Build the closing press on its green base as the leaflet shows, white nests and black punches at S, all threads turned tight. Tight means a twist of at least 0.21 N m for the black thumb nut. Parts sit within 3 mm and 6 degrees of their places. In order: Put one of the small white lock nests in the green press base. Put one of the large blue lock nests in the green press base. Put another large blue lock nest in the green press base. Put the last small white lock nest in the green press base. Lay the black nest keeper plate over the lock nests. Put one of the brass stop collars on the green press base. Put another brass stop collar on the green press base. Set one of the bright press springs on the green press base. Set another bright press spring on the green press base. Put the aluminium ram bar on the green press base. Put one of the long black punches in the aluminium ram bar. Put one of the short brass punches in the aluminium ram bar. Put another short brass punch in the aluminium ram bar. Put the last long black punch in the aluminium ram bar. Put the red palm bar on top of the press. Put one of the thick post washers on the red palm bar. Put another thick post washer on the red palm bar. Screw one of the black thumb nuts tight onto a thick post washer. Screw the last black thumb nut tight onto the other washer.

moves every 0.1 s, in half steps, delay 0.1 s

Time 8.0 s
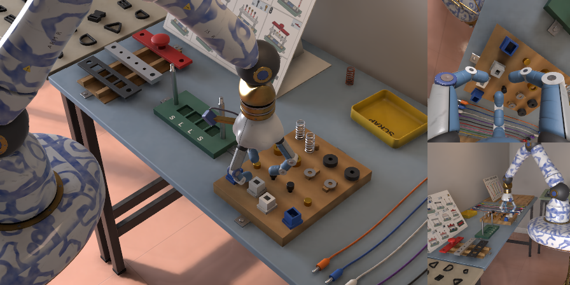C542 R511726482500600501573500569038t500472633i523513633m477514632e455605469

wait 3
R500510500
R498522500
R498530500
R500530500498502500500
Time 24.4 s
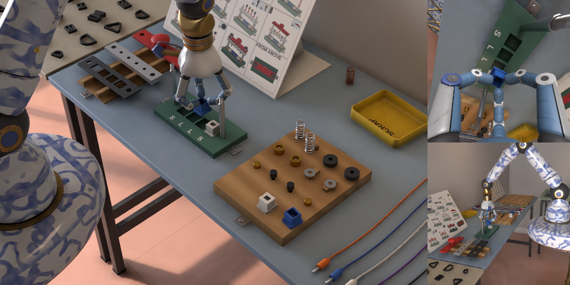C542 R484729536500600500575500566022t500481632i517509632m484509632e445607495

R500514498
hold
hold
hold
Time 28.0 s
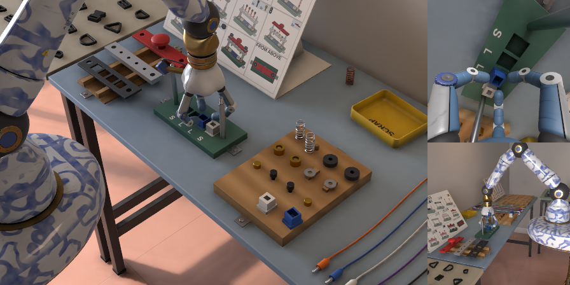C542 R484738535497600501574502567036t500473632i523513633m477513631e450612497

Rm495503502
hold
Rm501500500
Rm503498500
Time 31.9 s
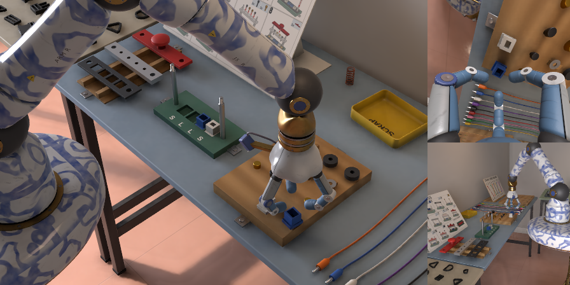C542 R526726461500600500583500556038t500473632i524514633m476513633e463611461

R502522504
R502530504
R500532502
R500526500
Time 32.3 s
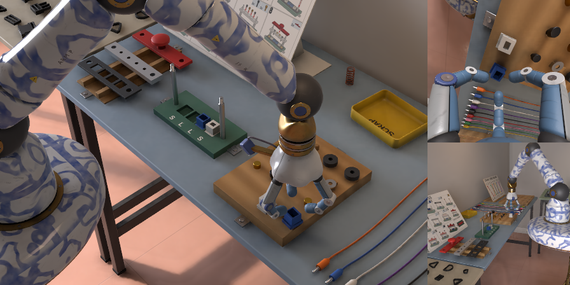C542 R527731462500600500583500556038t500473632i524514633m476513633e466614462

R500518500
hold
hold
Rt500502500i497499500m503499500
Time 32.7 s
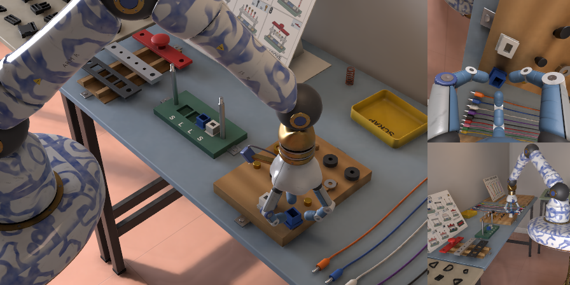C542 R527734462500600500583500556038t500473632i524514633m476513633e467615462

Rt500504500i496498500m505497500
Rt500504500i496498500
Rt500504500i496497500m505497500
Rt500503500i496497500m504498500
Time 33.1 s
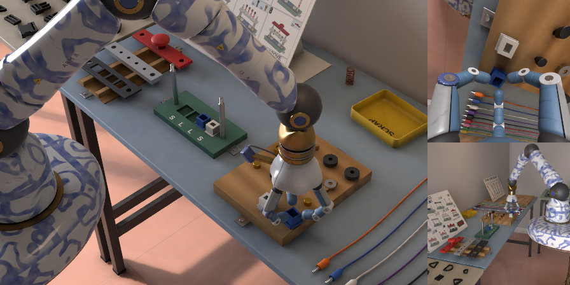C542 R527734462500600500583500556030t500476632i520512633m481511633e467615462

Rt500503500i496498500
Rt500503500
Rt500500499i498499499m502499499
Rt500501499i496497497m505497497
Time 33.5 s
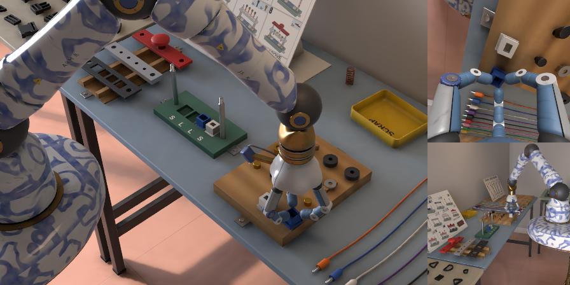C542 R527734462500600500583500556023t500480633i517510633m483510633e467615462

hold
Rt500503499i495497498m505497498
Rm505497497
Rt500504498i494497497m506497497
R500498500t500505497i493497496m507496496
R500484500
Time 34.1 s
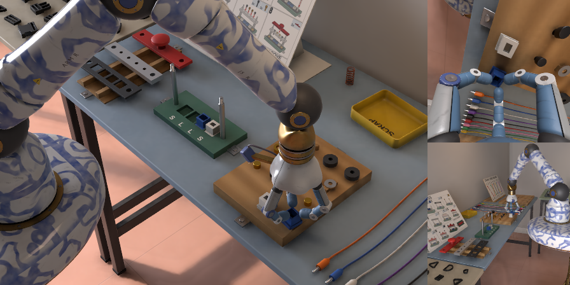C542 R527734462500600500583500556022t500479632i516509632m485509633e467615462

R498466504t500506497i492496495m508495495
R487448519m509495494
R476438539500498500500m508495495
R463446562t500505497i493496496
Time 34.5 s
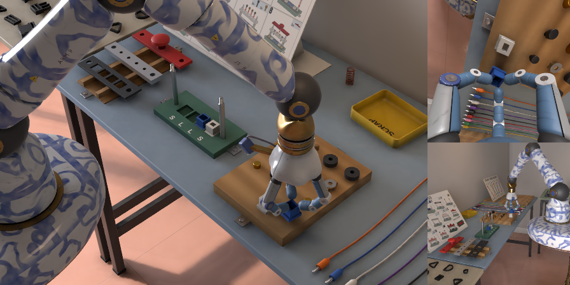C542 R526728463500600500583500556022t500479632i516509632m485509633e464612463

R454458580500496502500i494496496m507496495
R449466587500496502500t500504498i494497497m507496496
R447466589502496502500m506496496
R445466591502496502500i495497497
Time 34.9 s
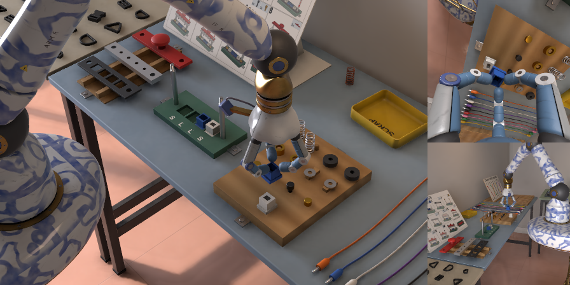C542 R515717481500600499581500559022t500479632i516509632m485509633e451602470

R445466591500496502500
R447466591500496500500m506497497
R447468591502496500500t500503498i496498498m505497497
R447468591502496502500i497498499m504498498
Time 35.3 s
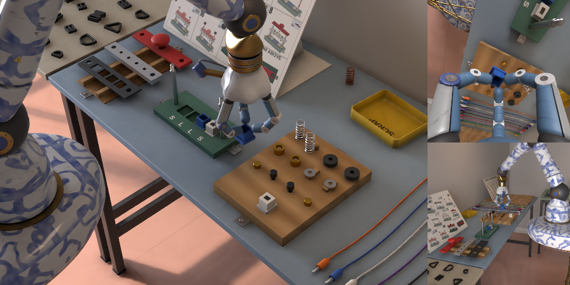C542 R505711498501600499579500561022t500479632i516509632m485509633e444599474

R447472591500494502500i497498498
R445480593m504497497
R445492593500496500500t500502499m503498498
R445506593502496500500
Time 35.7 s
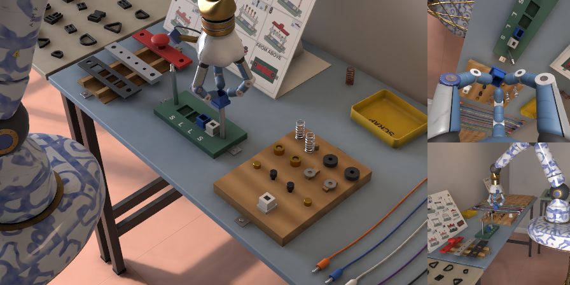C542 R493705517500600499578500563022t500479632i516509633m485509633e437597479

R447520591502496502500
R452534581502496502500
R460546568502496500500
R476568543t500503498m504497497
